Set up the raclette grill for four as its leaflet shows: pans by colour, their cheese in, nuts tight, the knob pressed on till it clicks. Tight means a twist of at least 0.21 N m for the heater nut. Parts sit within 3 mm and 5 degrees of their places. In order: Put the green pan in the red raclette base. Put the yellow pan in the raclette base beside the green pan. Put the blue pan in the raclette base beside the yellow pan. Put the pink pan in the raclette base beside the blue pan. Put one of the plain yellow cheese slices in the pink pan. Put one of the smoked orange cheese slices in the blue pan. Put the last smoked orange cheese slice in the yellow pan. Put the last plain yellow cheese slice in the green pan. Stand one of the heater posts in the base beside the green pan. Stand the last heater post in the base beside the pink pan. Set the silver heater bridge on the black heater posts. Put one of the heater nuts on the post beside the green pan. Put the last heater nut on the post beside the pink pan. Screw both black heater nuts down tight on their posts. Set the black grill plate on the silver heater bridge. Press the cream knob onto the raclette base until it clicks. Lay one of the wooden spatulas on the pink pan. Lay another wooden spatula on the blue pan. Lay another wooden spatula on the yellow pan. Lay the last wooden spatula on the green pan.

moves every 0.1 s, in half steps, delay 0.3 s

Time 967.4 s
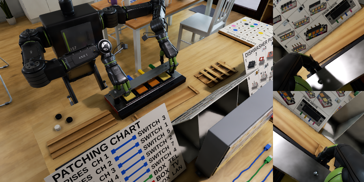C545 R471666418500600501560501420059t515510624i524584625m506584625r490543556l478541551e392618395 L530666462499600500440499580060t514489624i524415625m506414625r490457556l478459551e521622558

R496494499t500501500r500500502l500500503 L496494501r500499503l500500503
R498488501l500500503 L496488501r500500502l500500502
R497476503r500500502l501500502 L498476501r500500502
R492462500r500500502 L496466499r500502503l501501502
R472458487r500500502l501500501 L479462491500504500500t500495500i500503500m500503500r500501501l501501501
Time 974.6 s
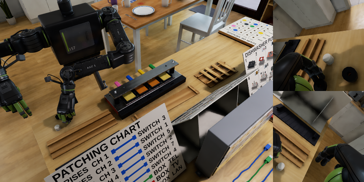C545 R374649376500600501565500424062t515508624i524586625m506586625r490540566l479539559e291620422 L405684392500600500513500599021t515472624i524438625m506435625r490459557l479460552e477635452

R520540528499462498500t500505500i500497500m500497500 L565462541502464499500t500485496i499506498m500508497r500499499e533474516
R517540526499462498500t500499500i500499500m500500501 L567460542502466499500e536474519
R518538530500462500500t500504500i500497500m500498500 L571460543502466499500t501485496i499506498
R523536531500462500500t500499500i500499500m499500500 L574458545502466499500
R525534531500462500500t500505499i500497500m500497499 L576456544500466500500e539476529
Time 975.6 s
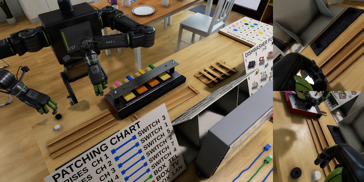C545 R385671391500600500599500487046t515517624i524578625m506579625r490540566l479539559e291620421 L444662414500600499453500588021t515472624i524438625m506435625r490457556l478458551e502621466

R510516514500482500500 L571488543502466499500e527450549
L573490543500466500500e526456553
L574490545500466500500t501487497i499505499e528462557
L574490546502466499500t501486496i499506498e528476557
L576492544501468498500t501485496m500509497e524476558
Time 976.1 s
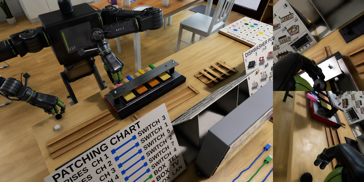C545 R389678395500600500599500513043t515518624i524576625m506577625r490540566l479539559e296622415 L463657426500600500428500569021t515472624i524438625m506435625r490457556l478458551e512605479

L575494542499468498500t501490498i499504499m500506498e522478560
L573494543500466500500e522490558
L574494545502466499500e520492559
L574496545502466499500e516486560
L576496544500466500500e513494558
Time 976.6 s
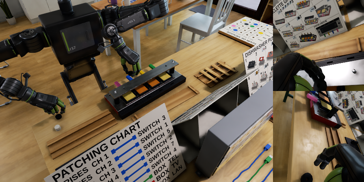C545 R389678395500600501599500512044t515517624i524576625m506577625r490540566l479539559e296623415 L484655437500600499410500544021t515473624i523438625m506435625r490457556l478458551e519598495

L576496544500468500500t500488497e515508558
L576496546500468500500t500489497e513512557
L574496546499466498500e506498554
L574496546501466498500e503496551
L570492546502468499500t501489497m500507497e504506547
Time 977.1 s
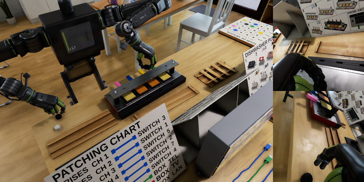C545 R389678395500600501599500512044t515517624i524576625m506577625r490540566l479539559e295623415 L504654448499600500401499514021t515473624i523438625m506435625r490457556l478458551e524597512

L570490544500466500500e506514546
L569494542499466498500e504514538
L569496540499466498500e502512532
L570496537500468500500e501512529
L566500536500470500500
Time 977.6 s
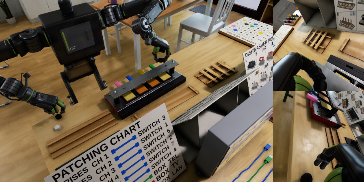C545 R389678395500600501599500512044t515517624i524576625m506577625r490540566l479539559e296622415 L523653460499600500402499482021t515473624i523438625m507435625r490457556l478458551e525599526

L545510527502480499500
L521516515501490498500
L505510505
L501502502
hold
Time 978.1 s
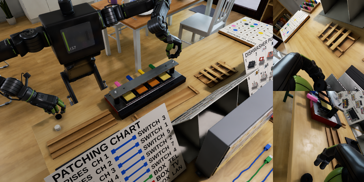C545 R389678396500600501599500512044t515517624i524576625m506577625r490540566l479539559e296622415 L539654469499600500409499459021t515473624i523438625m507435625r490457556l478458551e526603533

hold
hold
hold
L498498501
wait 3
R499524502 L500508500
R497550505 L500514500
R497548503 L500514500
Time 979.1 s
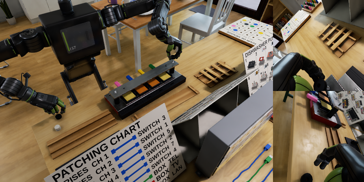C545 R389678395500600501599500512044t515517624i524576625m506577625r490540566l479539559e296622415 L539655469500600500409500458021t515473624i523438625m507435625r490457556l478458551e526603533

R499532502t500506500i500494500m500495500 L501508502
R498516501t500512500i500488500m500489500 L501506504
Ri500488500m500489500 L501506504
Rt500504500i500495500m500494500
R499498502t500498500m500496500
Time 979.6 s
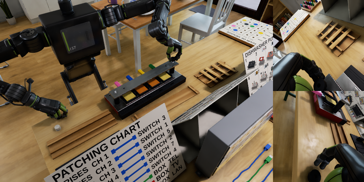C545 R389687396500600501599500512042t515518624i524575625m506576625r490540566l479539559e296624415 L540658468500600500409500458021t515473624i523438625m507435625r490457556l478458551e526604533

Rt501505499i499496499m500499500
Rt501513497i499494498m500496498r500501498l500500498
R501496502t501511498i499495499m500498499r500500497
R503484503t501508498l501500497
R512470505t501509498m500497499r500500497
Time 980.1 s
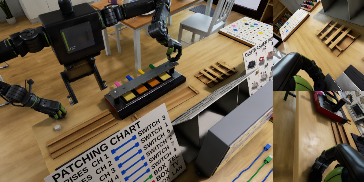C545 R389688396500600501599500512025t515525624i524565626m506565625r490540566l479539559e296624415 L540659468500600500409500458021t515473624i523438625m507436625r490457556l478458551e526605533

R543456515498490501500t501510497i499493498m500496498r500500497l501501497
R577448523498480501500
R585454523500474500500t501512497i499492498m500495498r500501497l500500498e567498434 L501500502t500488497m499506498
R577462517500474500500m500495499l500500498e571490440 Lt500486496m499507497
R574462515500474500500 Lt500484495i500505498
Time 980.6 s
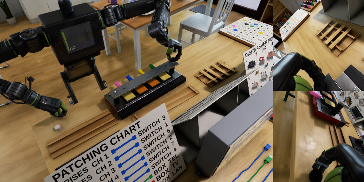C545 R393683397500600500599500515022t515528624i524565626m506565625r490540561l479539556e298624412 L540659468500600500409500458021t515473624i523438625m507436625r490457556l478458551e526605533

R577460517500474500500t502512497r500501498l500501498 L499498504m500508497
R583460517499474498500
R590462518499474498500
R587464516500474500500t502513497i499492498r500501499l500501499
R582462513500476500500
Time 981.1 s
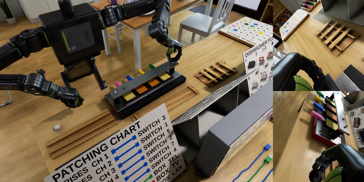C545 R414672401499600500592501538022t514528624i524565626m506565625r490541558l479540553e319623396 L540660468500600500409500458021t515472624i524438625m506436625r490457556l478458551e526605533

R581462516499476498500t502514497i499491498m500494498e598484480 Le500500500
R580464520499474498500t502516495i498490497m500493497r499501499e600480488
R576466521500474500500t502517495 Le499498498
R574466522500474500500
R580464520499476498500
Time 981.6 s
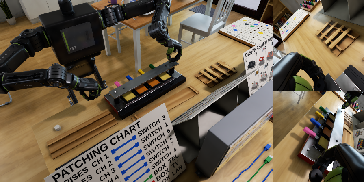C545 R438662405500600500581500559022t515528624i524565626m506565625r490542557l478541551e346620387 L540660468500600500409500458021t515473624i524438625m506436625r490457556l478458551e526605533

R584468521499476498500
R558484518499484498500
R523506510
R503510503500498500500
Rt502512497i499492498m499496499 L499498502500500500500
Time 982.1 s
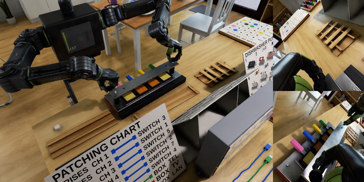C545 R460653411500600500564500577021t515528624i524565626m506564625r489543556l478541551e373616388 L540660468500600500409500458021t515473624i524439625m506436625r490457556l478458551e526604533

L499498502
hold
hold
hold
R496498499
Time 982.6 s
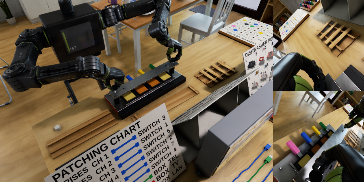C545 R464655412500600500561500579022t515528624i524565626m506564625r489543556l478541551e377617389 L540660468500600500409500458021t515473624i524439624m506437625r490457556l478458551e526605534

hold
hold
R496498501
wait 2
R496508501
R494516500
R494516502
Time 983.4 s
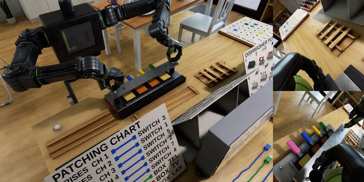C545 R463655412500600500562500579021t515528624i524565626m505564625r489543556l478541551e377617389 L540660468500600500409500458021t515473624i524439624m506437625r490457556l478458551e526605534

R497510503
R496508501
R496508499
hold
Rt502513497i499491497m501495498
